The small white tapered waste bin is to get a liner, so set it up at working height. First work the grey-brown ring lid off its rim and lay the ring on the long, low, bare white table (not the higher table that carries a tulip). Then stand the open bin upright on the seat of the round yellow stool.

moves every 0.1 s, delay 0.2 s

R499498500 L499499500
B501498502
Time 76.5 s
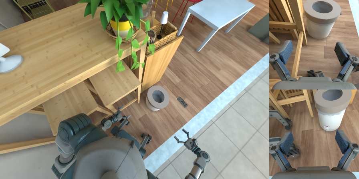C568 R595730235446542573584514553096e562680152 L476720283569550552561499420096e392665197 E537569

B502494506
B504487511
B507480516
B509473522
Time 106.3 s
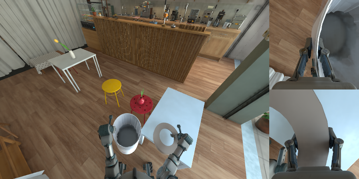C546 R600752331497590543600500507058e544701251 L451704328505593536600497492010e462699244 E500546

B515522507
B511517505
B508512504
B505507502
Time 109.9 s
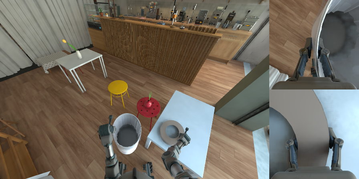C546 R627777336526590535581500441057e555694272 L450704328505593536600498492010e462700245 E500546

hold
R500498499500500500500
hold
hold
hold
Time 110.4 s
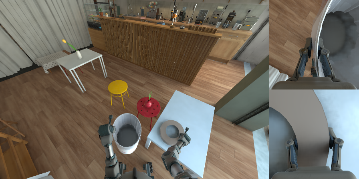C546 R627777335526590535581500441057e555694272 L450704328505593536600498492010e462699245 E500546

R499498499500500500539
hold
hold
hold
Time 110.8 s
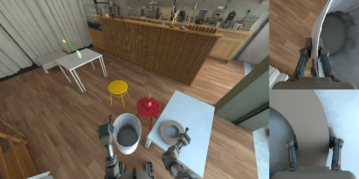C546 R627777335526590535581500441061e554694272 L450704328505593536600498492010e461699245 E500546

hold
R498494497500500499500
R494489494
R491478489
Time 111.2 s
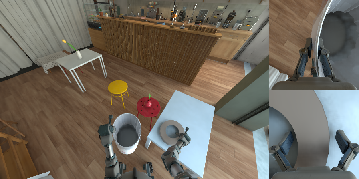C546 R626777335526590535581500441096e554694272 L450704328505593536600498492010e461700245 E500546

R489466485
R490460478500501500500
R492460470
R496463462
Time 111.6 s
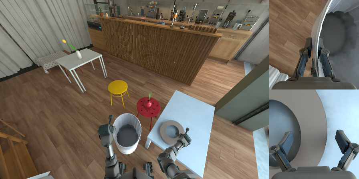C546 R623769331527590535581499441096e545695269 L450704328505593536600498492010e461699245 E500546

R499465457e483505480
R500471460
R501478469
R500486481
